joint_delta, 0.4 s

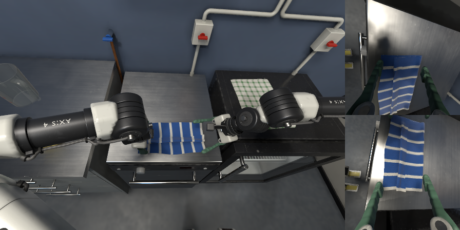R joints 134 11 -98 107 -57 -7 -104, 548 77 892, 20 42 -88, 91 26 33, 118. L joints 149 52 -114 131 -72 -12 76, 543 323 888, 35 0 -94, 94 0 35, 113. Torso joints 320. Camera 258 252 1498, 54 -7 -84, -2 -100 7

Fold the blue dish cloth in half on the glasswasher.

R511499491501509508505505 L515497487500507507501511 T501
